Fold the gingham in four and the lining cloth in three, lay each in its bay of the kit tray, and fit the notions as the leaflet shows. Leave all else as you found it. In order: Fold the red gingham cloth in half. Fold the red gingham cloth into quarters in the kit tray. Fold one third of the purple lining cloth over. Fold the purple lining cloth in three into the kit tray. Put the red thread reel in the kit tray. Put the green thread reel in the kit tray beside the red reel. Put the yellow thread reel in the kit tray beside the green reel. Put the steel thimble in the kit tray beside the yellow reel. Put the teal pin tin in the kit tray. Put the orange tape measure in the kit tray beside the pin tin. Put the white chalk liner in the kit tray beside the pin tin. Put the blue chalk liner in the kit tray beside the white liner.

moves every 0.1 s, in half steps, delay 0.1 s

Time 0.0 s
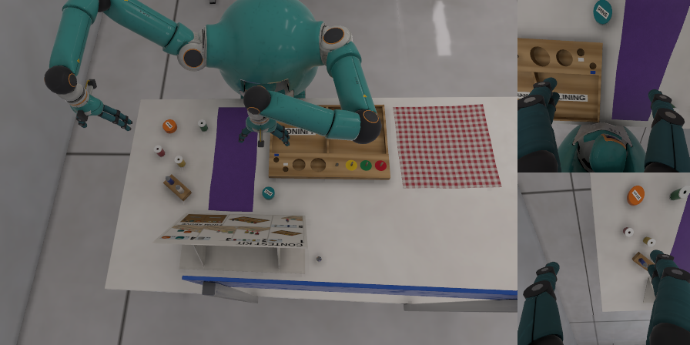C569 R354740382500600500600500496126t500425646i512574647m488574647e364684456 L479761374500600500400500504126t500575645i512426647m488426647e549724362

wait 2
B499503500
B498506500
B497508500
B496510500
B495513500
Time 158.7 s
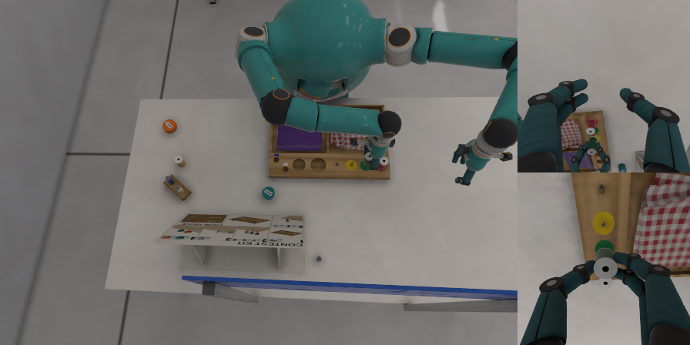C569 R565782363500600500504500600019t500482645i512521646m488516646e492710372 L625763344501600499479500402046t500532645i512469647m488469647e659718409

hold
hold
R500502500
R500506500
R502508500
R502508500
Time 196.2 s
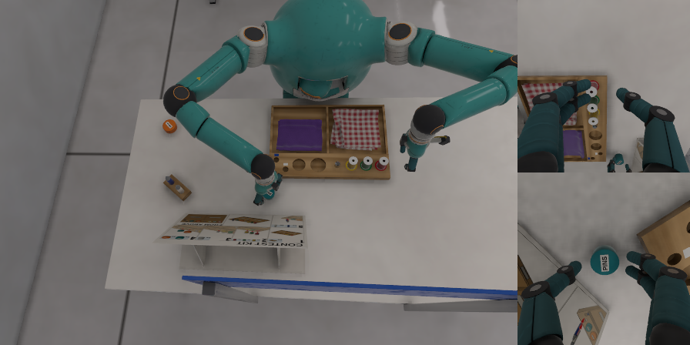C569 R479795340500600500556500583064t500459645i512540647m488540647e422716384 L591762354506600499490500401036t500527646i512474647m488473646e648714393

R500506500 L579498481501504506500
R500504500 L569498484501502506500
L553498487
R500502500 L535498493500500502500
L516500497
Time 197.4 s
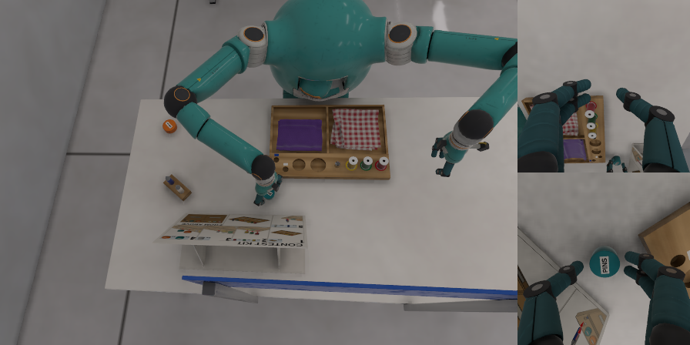C569 R480797340500600500556500583057t500462645i512537647m488537647e422716383 L610761350500600500488500401036t500527646i512474647m488473646e657716406

Rt500505500i500495500m500495500
Rt500505500i500495500m500495500
Rt500505500i500495500m500495500
Rt500505500i500495500m500495500
Rt500505500i500495500m500495500
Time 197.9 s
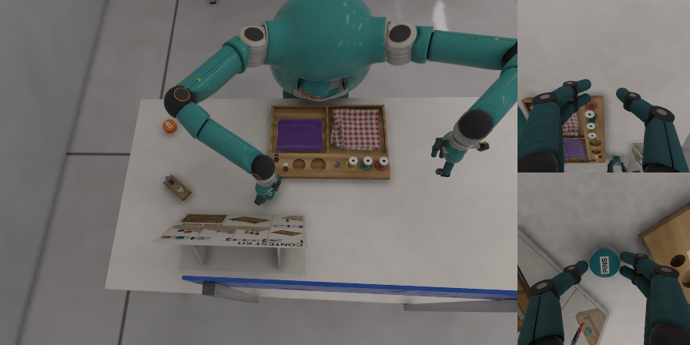C569 R480797340500600500556500583044t500469645i512530647m488530647e422716383 L610761350500600500488500401036t500527646i512474647m488473646e657716406

Rt500505500i500495500m500495500
Rt500502500i500499500m500495500
Ri500498499m500498499
Rt500507498i500494498m500495498
Rt500512496i500490497m500492497
Rt500514496i500490498m500491498
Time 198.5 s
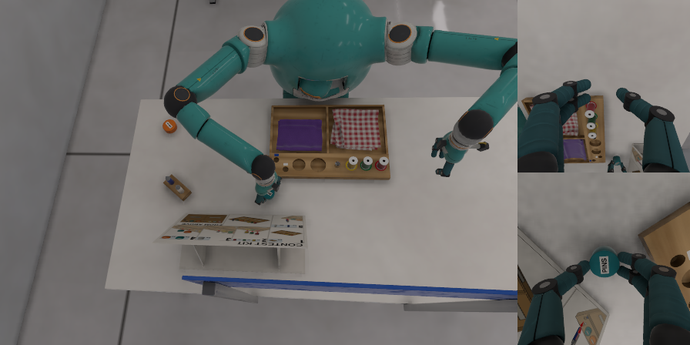C569 R480797340500600500556500583037t500472646i512527646m488526646e422716384 L610761350500600500488500401036t500527646i512474647m488473646e657716406

Ri500490498m500491498
hold
hold
R500482500
R502466504
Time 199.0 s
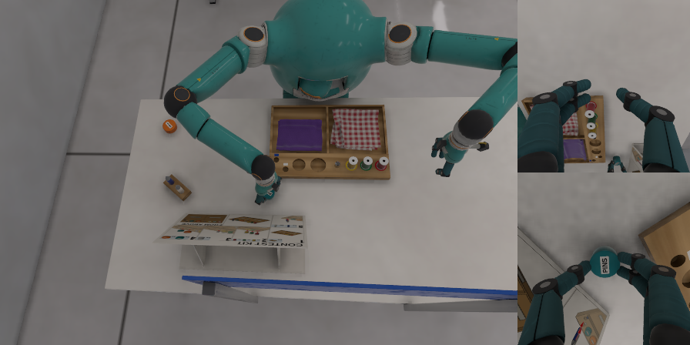C569 R480797340500600500556500583035t500474645i512527646m488526646e422716384 L610761350500600500488500401036t500527646i512474647m488473646e657716406

R509456511500492500500
R518454520500484500500
R531460531500478500500
R540470541502478500500
R546482542502476500500
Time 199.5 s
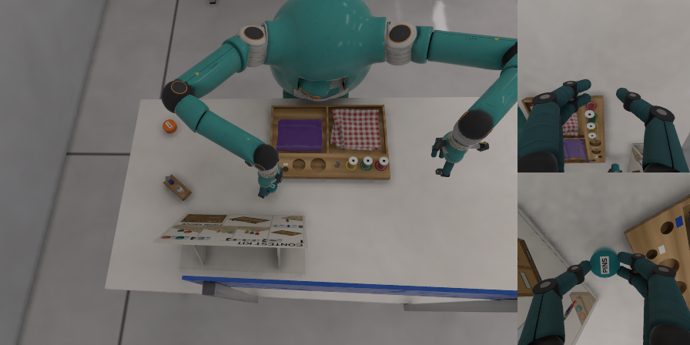C569 R483786345500600499548500588035t500474645i512527646m488526646e422712385 L610761350500600500488500401036t500527646i512474647m488473646e657716406

R546492542500474500500
R546500542500474500500
R548502542500472500500
R550506544500472500500e531492483
R550508542502472500500 Le498494502
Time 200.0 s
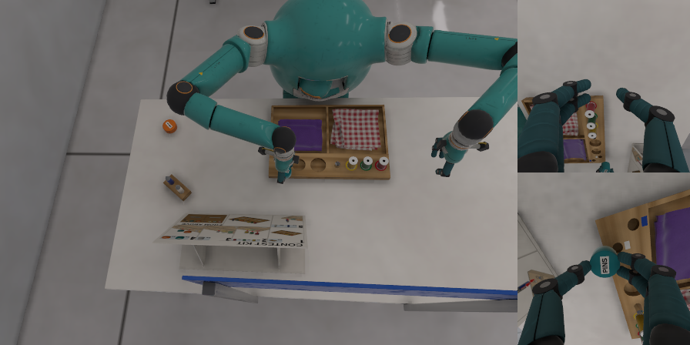C569 R496784356500600500525500597035t500474645i512527646m488526646e428710382 L610761350500600500488500401036t500527646i512474647m488473646e657716406

R541512534502476500500
R533516527500482498500
R522520520500488498500
R513520513
R505512506500498500500
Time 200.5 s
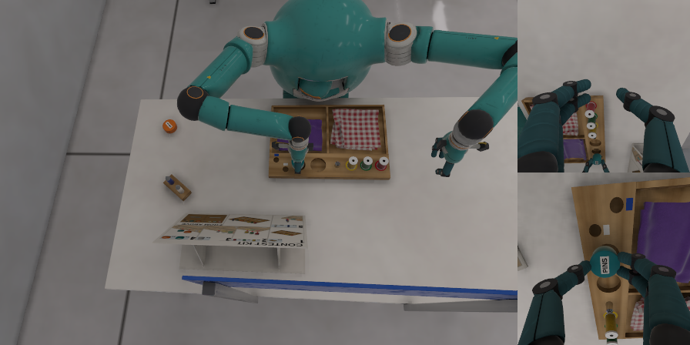C569 R506788365500600500505500600035t500474645i512527646m488526646e435710378 L610761350500600500488500401036t500527646i512474647m488473646e657715407

hold
hold
R500504500
R500508500
R500510500
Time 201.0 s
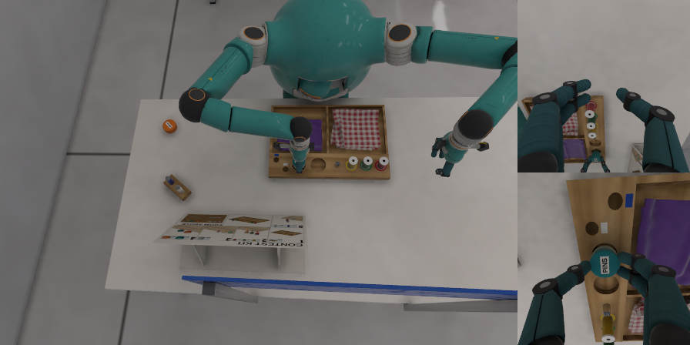C569 R507790366500600500504500600035t500474645i512527646m488526646e435711377 L610761350500600500488500401036t500527646i512474647m488473646e657715407

R500510500
R500512500
R502514502
R502512502
R500510500
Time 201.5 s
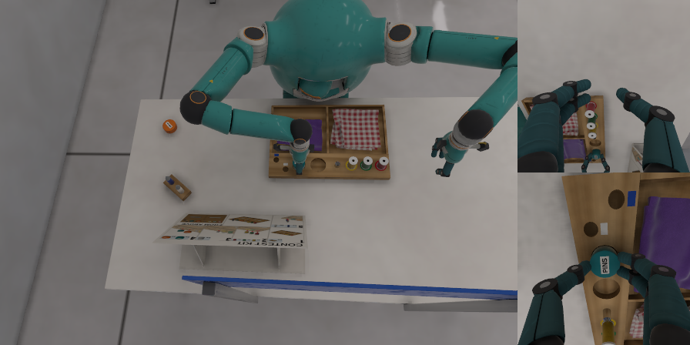C569 R507793366500600500504500600035t500474645i512527646m488526646e436713376 L610761350500600500488500401036t500527646i512474647m488473646e657715407

R500508500
R500504500
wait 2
Rt500506498i500495499m500495499
Rt500499500i500499500m500499500
Rt500498500i500501500m500502500
Rt500498500i500503500m500503500
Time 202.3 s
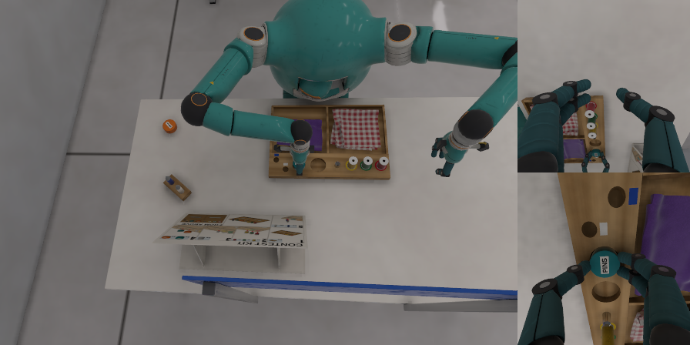C569 R507795366500600500504500600037t500473645i512527647m488526646e436714376 L610761350500600500488500401036t500527646i512474647m488473646e657715407

Rt500497500i500504500m500504500
Rt500492500i500508500m500508500
R500502500t500492500i500507500m500508500
hold
Rt500497500i500503500
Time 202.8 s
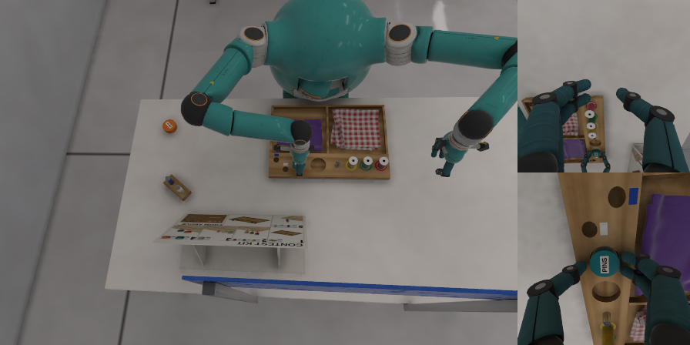C569 R507795366500600500504500600051t500465645i512534647m488533646e436714376 L610761350500600500488500401036t500527646i512474647m488473646e657715407

Rm500502500
hold
hold
R500474500t500496500i500504500m500504500e501482506
R498448500t500492500i500507500m500507500
R480436504500504500500t500493500
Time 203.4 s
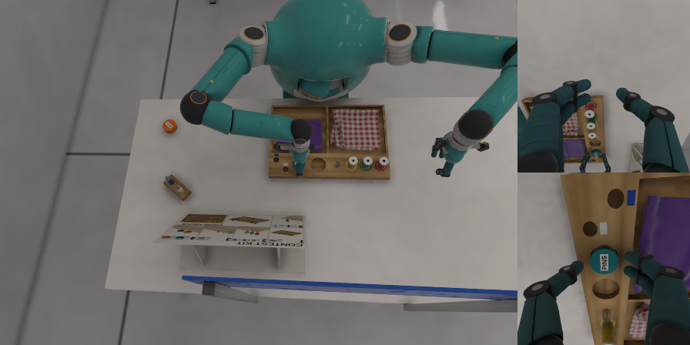C569 R507791366500600500504500600061t500461645i512538647m488538646e436713376 L610761350500600499488500401036t500527646i512474647m488473646e657715407

R457438514500510500500
R434448520500510500500m500502500
R418464526502510502500
R410480528502510502500e422494571
R408488528500510500500
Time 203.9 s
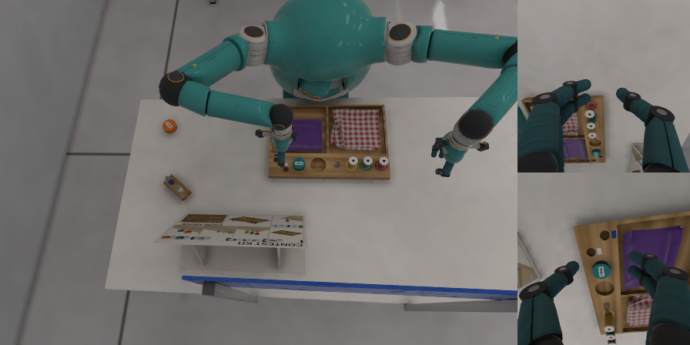C569 R491777371500600500512500599071t500455645i512543647m488543646e422706388 L610761350500600500488500401036t500527646i512474647m488473646e657714407

R408496528500514500500
R406500527500518502500
R408504528502518502500
R410504528502518500500
R410502530500518500500
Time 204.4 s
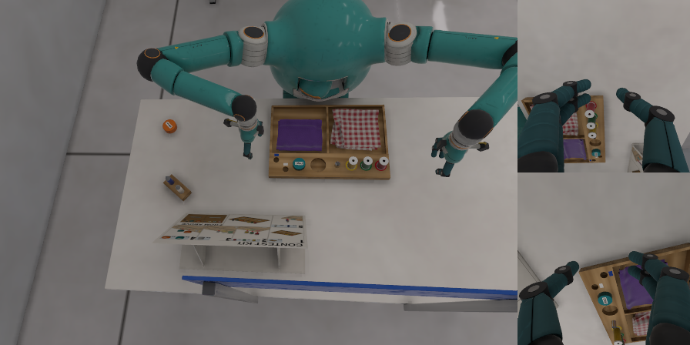C569 R466777379501600500527500596071t500455645i512543647m488543646e402710412 L610761350500600500488500401036t500527646i512474647m488473646e657715407

R411500532500518502500
R411498532500516502500
R413498532500516502500
R413498532500518502500e489528597
R413500532500518502500
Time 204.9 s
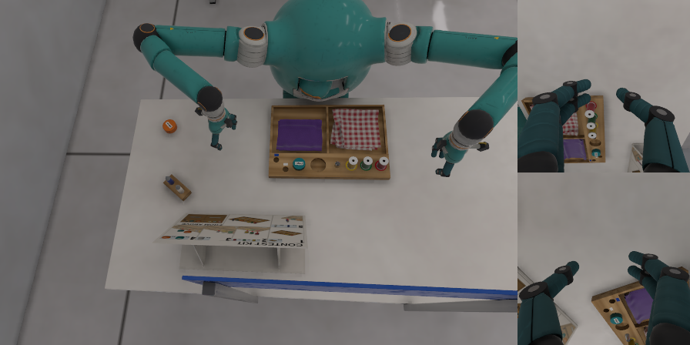C569 R441777387500600500542500591071t500455645i512543647m488543646e392716441 L610761350500600500488500401036t500527646i512474647m488473646e657715407

R413500532500518500500
R411500534502518500500
R411500532502518502500e511522573
R413504532500516502500
R413512534500516502500
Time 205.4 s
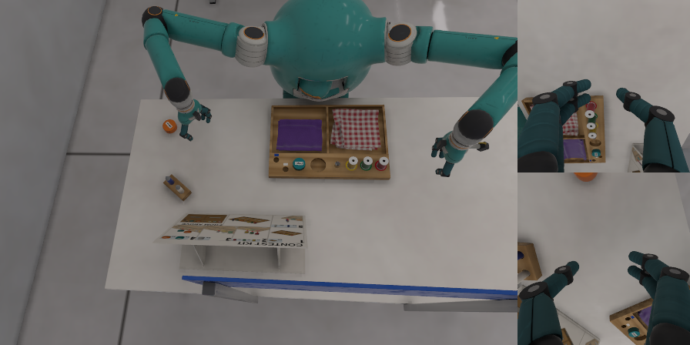C569 R416777396501600500557500582071t500455645i512543647m488543646e393723466 L610761350500600500488500401036t500527646i512474647m488473646e657715407

R415518536500518502500e517514553
R419526535500516500500
R423532535500516500500
R429532533500514502500e513508531
R436528530500512502500
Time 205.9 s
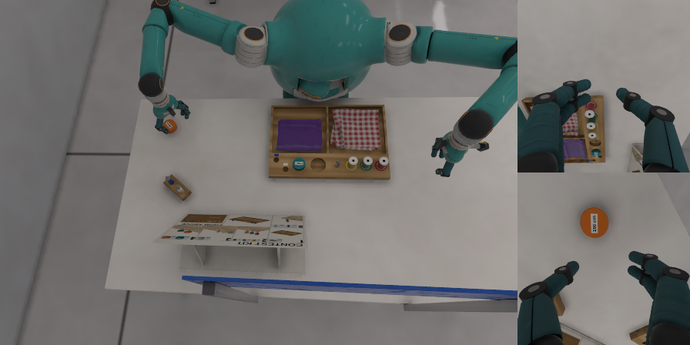C569 R394784406501600500569499572071t500455645i512543647m488543646e398726480 L610761350500600500488500401036t500527646i512474647m488473646e657715407

R452522522500510502500
R467514515500506502500e507482507
R483506508
hold
hold
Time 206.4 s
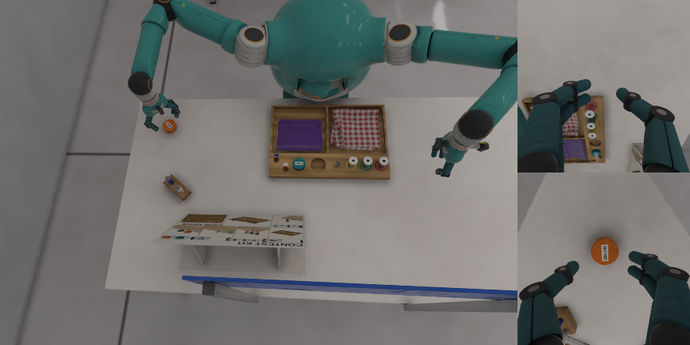C569 R384788410500600500573500568071t500455645i512543647m488543646e400725483 L610761350500600500488500401036t500527646i512474647m488473646e657715407

R500508500
R500518502
R500526502e502486498
R498530502e501476494
R498530502
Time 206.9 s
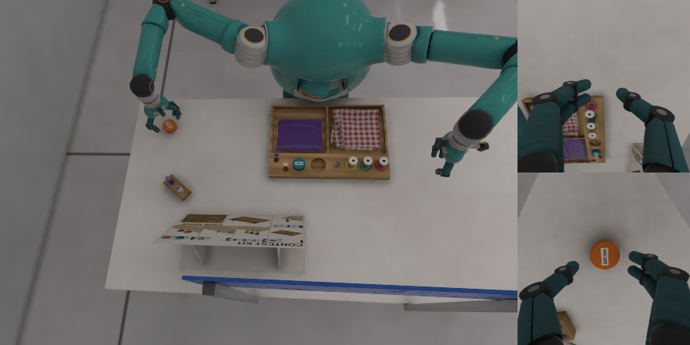C569 R384792411500600500573500568071t500455645i512543647m488543646e400724483 L610761350500600500487500401036t500527646i512474647m488473646e657715407

R500526502e499484494
R500518500
R500512500e501486492
hold
hold
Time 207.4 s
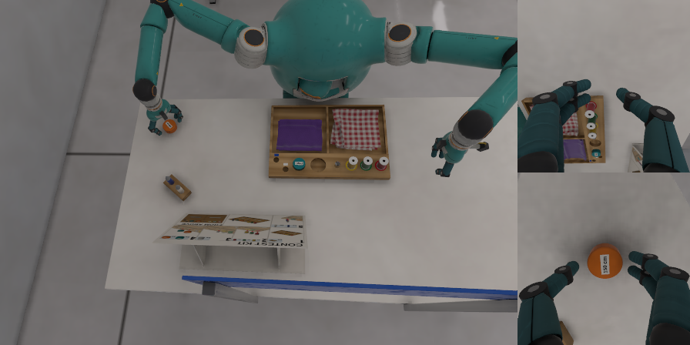C569 R384798411500600500573500568071t500455645i512543647m488543646e400719481 L610762350500600500487500401036t500527646i512474647m488473646e657715407

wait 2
Rt500504500i500496500m500496500
Rt500505500i500495500m500495500
Rt500505500i500495500m500495500
Rt500505500i500495500m500495500
Rt500505500i500495500m500495500
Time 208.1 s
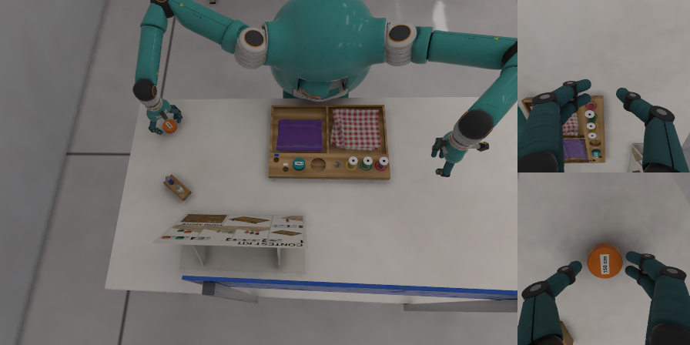C569 R384797411500600500573500568062t500460645i512539647m488539646e400719481 L610761350500600500488500401036t500527646i512474647m488473646e657715407

Rt500505500i500495500m500495500
Rt500505500i500495500m500495500
Rt500505500i500495500m500495500
Rt500505500i500495500m500495500
Rt500505500i500495500m500495500
Rt500501500i500499500m500495500
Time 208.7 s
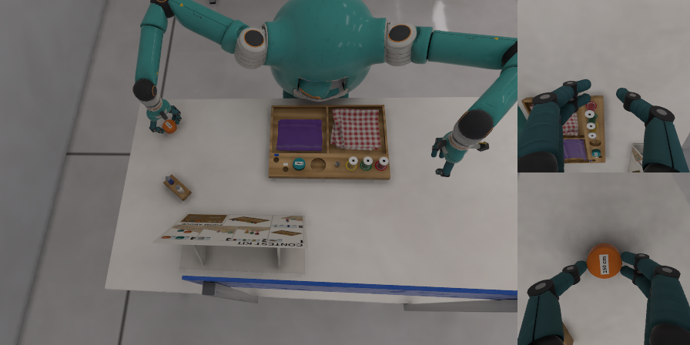C569 R384797411500600500573500568046t500468645i512531647m488531647e400719481 L610761350500600500488500401036t500527646i512474647m488473646e657715407

Rt500499500m500495500
Rt500505499i500496499m500497499
Rt500511497i500492498m500495498
Rt500516496i500489498m500492498
hold
Ri500489498m500491498
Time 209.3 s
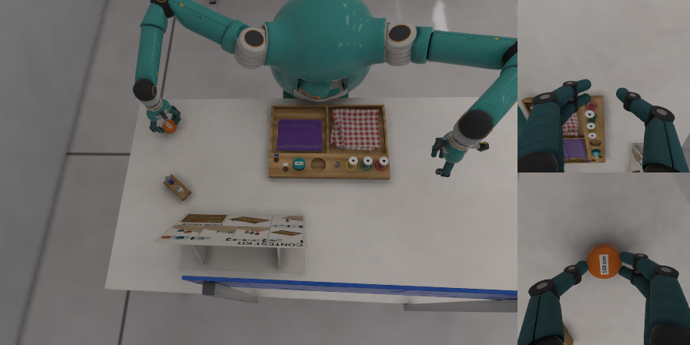C569 R384798411500600500573500568042t500470645i512530646m488529646e400719481 L610761350500600500488500401036t500527646i512474647m488473646e657715407

Rt500513497m500490498
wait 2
R500494500
R500488500
R500484502
R500482500
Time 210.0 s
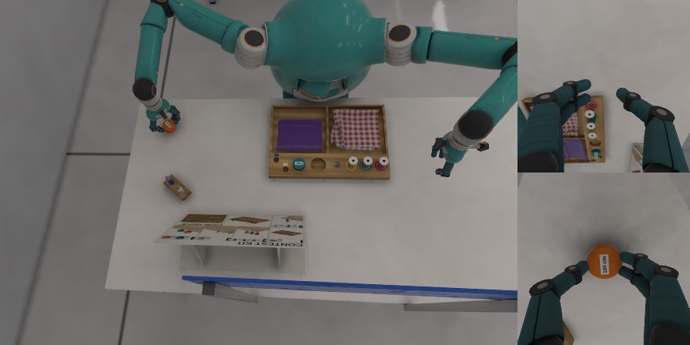C569 R384796411500600500573500568042t500470645i512530647m488528646e400719481 L610761350500600500488500401036t500527646i512474647m488473646e657715407

R500482500
R500484500
R500486500
R500492500
R500496500
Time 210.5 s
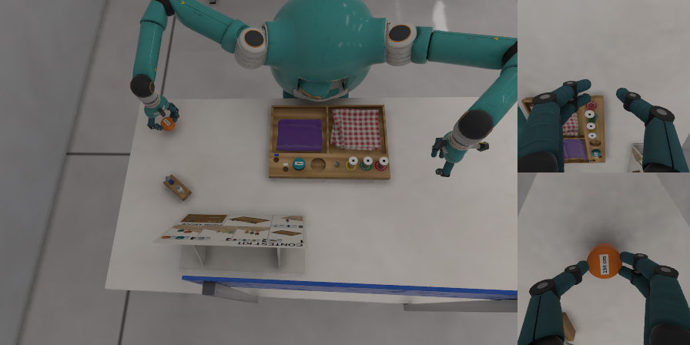C569 R384792411500600500573500568042t500470645i512530647m488528646e401718482 L610761350500600500488500401036t500527646i512474647m488473646e657715407

hold
hold
hold
R518488494500498500500
R539476486500496500500
R556466481500492500500e496502496
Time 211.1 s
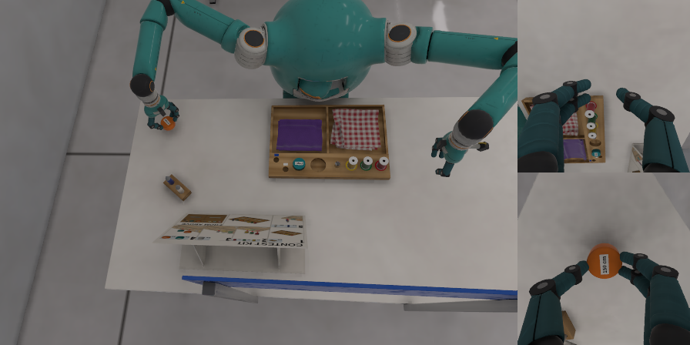C569 R385790411500600500573500568042t500470645i512530647m488528646e401718482 L610761350500600500488500401036t500527646i512474647m488473646e657715407

R570464474500488498500
R578470471500488498500
R580478473502488500500e488500473
R582484474500486500500
R582490474500484500500
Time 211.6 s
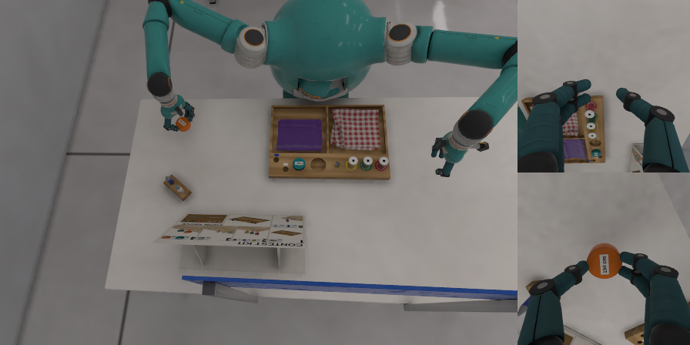C569 R404782404500600500566500575042t500470645i512530647m488528646e399717478 L610761350500600500487500401036t500527646i512474647m488473646e657715407

R584492472500486498500
R584494470500486498500e478500440
R582492470500486498500
R581492468500486500500
R583492468500486500500
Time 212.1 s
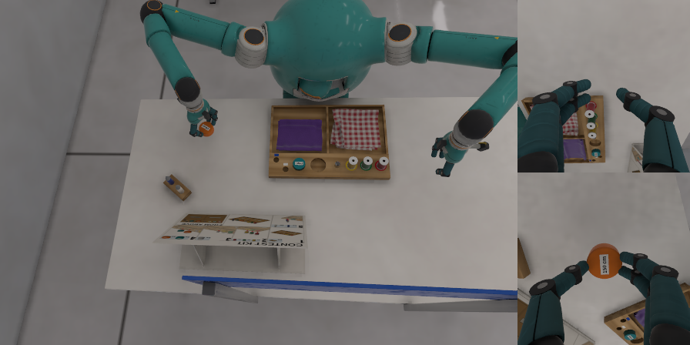C569 R427779396500600500555500584042t500470645i512530647m488528646e394716463 L610761350500600500488500401036t500527646i512474647m488473646e657715407

R584494470500486498500
R584496470500486498500
R584498470500486498500
R584498472500486498500
R582498472500486500500
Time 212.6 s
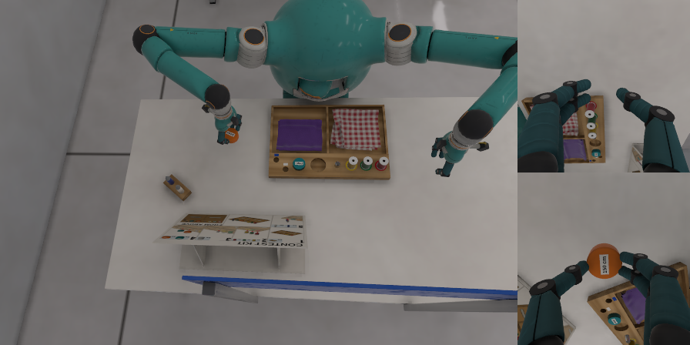C569 R450778388500600500543500590042t500470645i512530647m488528646e393715436 L610761350500600500488500401036t500527646i512474647m488473646e657715407

R584498470500486500500e534494390
R585500468500486498500
R585500468500486498500
R583500468500488500500
R581502467500488500500
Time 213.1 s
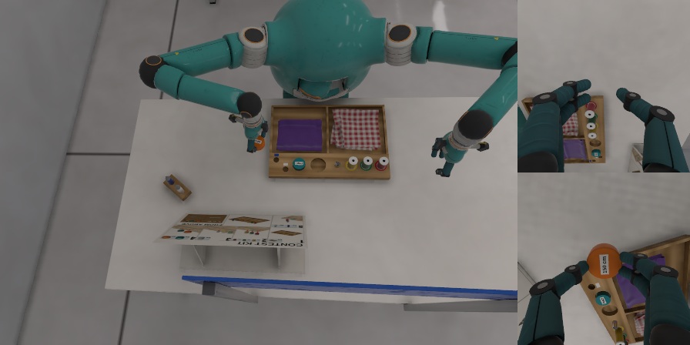C569 R474778380500600500530500595042t500470645i512530647m488528646e404714406 L610761350500600500488500401036t500527646i512474647m488473646e657715407

R579504465498486498500e565496424
R581506467498486498500
R584506470500486498500 L500500500
R584508474500486500500
R584508476498486500500
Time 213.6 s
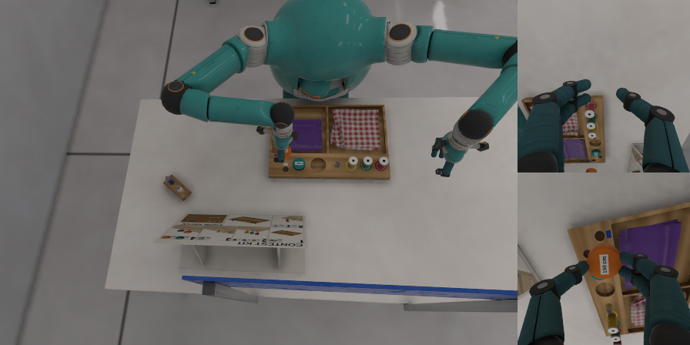C569 R496779371500600500518500598042t500470645i512530647m488528646e423714384 L610761350500600500488500401036t500527646i512474647m488473646e657714407

R584512478500486498500e580504455
R581518481500488498500
R567528488498490498500
R552536493498494498500
R534536497500496500500
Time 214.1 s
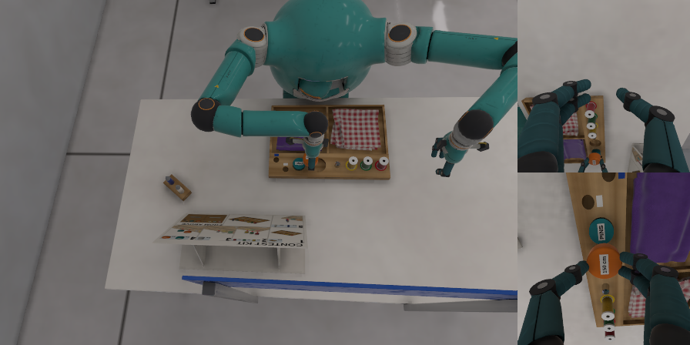C569 R518784366500600500506500600042t500470645i512530647m488528646e444717372 L610761350500600500488500401036t500527646i512474647m488473646e657715407

R522528496
R512514499
R504504500
hold
hold
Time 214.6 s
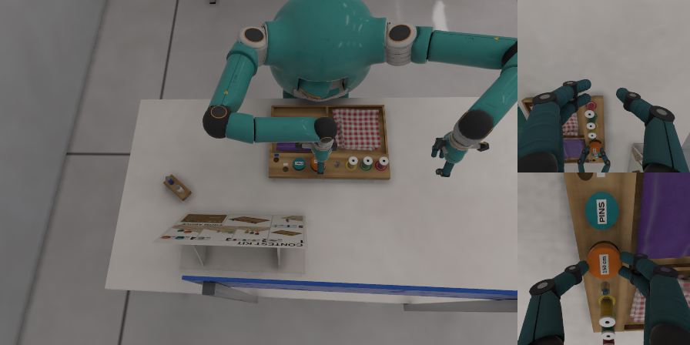C569 R524790365500600500505500600042t500470645i512530647m488528646e450720369 L610761350500600500488500401036t500527646i512474647m488473646e657715407

R498502500
R498506500
R500510498
R502512498
R502512500
R500512500
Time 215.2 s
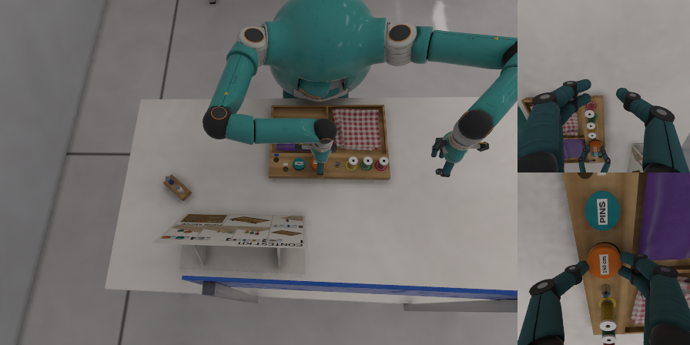C569 R524792365500600500505500600042t500470645i512530647m488528646e450722369 L610761350500600500488500401036t500527646i512474647m488473646e657715407

R500510500
R500508500
R502508500
hold
R500502500
